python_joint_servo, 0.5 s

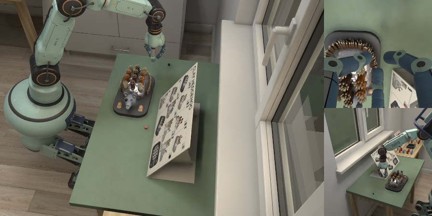R joints -26 9 96 -6 63 59, 427 191 151, -1 0 -100, 86 -51 0, 20, tips 0 -18 147, 16 9 147, -16 9 146. Torso joints 85. Base. Camera 587 -961 1210, -6 62 -78, 99 13 2
arm.servo_j([-0.449, 0.163, 1.680, -0.110, 1.104, 1.028])
arm.gripper.move(0.020)
arm.move_thumb(0.000, -0.018, 0.147)
arm.move_index(0.016, 0.009, 0.147)
arm.move_middle(-0.016, 0.009, 0.146)
torso.move(0.085)
base.move(0.000, 0.000, 0.000)

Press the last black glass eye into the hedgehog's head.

arm.servo_j([-0.522, 0.396, 1.477, -0.126, 1.078, 0.883])
arm.gripper.move(0.021)
arm.move_index(0.015, 0.009, 0.147)
